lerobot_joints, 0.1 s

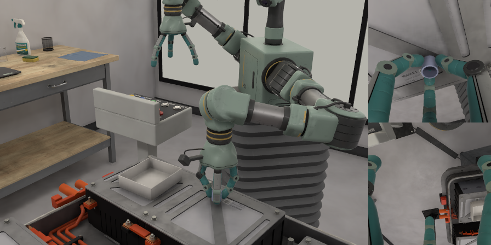R joints 128 12 -88 93 -93 120 133, 383 9 357, 0 0 -100, 0 100 0, 142, tips 0 -82 147, 71 41 147, -71 41 147. L joints 125 89 -114 107 -130 124 -71, 347 531 136, 0 0 -100, 70 -71 0, 19, tips 0 18 147, 15 -9 146, -14 -8 146. Torso joints 397. Camera 566 1371 681, -15 -91 -38, -99 16 0
{"right_j1.pos": 127.9, "right_j2.pos": 12.0, "right_j3.pos": -88.0, "right_j4.pos": 92.9, "right_j5.pos": -93.1, "right_j6.pos": 119.9, "right_j7.pos": 133.1, "right_grip.pos": 100, "right_thumb_x.pos": 0.0, "right_thumb_y.pos": -81.8, "right_thumb_z.pos": 146.7, "right_index_x.pos": 70.7, "right_index_y.pos": 40.8, "right_index_z.pos": 146.7, "right_middle_x.pos": -70.7, "right_middle_y.pos": 40.8, "right_middle_z.pos": 146.7, "left_j1.pos": 124.8, "left_j2.pos": 89.4, "left_j3.pos": -114.4, "left_j4.pos": 106.6, "left_j5.pos": -130.1, "left_j6.pos": 123.8, "left_j7.pos": -71.2, "left_grip.pos": 14, "left_thumb_x.pos": 0.0, "left_thumb_y.pos": 18.2, "left_thumb_z.pos": 146.6, "left_index_x.pos": 15.5, "left_index_y.pos": -9.1, "left_index_z.pos": 146.2, "left_middle_x.pos": -14.5, "left_middle_y.pos": -8.4, "left_middle_z.pos": 146.4, "t1.pos": 396.9}

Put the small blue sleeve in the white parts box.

{"right_j1.pos": 127.9, "right_j2.pos": 12.0, "right_j3.pos": -88.0, "right_j4.pos": 92.9, "right_j5.pos": -93.1, "right_j6.pos": 119.9, "right_j7.pos": 133.1, "right_grip.pos": 100, "right_thumb_x.pos": 0.0, "right_thumb_y.pos": -81.8, "right_thumb_z.pos": 146.7, "right_index_x.pos": 70.7, "right_index_y.pos": 40.8, "right_index_z.pos": 146.8, "right_middle_x.pos": -70.7, "right_middle_y.pos": 40.8, "right_middle_z.pos": 146.8, "left_j1.pos": 125.9, "left_j2.pos": 88.4, "left_j3.pos": -112.9, "left_j4.pos": 106.0, "left_j5.pos": -131.1, "left_j6.pos": 127.6, "left_j7.pos": -75.5, "left_grip.pos": 3, "left_thumb_x.pos": 0.0, "left_thumb_y.pos": 11.1, "left_thumb_z.pos": 143.6, "left_index_x.pos": 8.1, "left_index_y.pos": -4.7, "left_index_z.pos": 142.5, "left_middle_x.pos": -6.3, "left_middle_y.pos": -4.2, "left_middle_z.pos": 142.4, "t1.pos": 396.9}
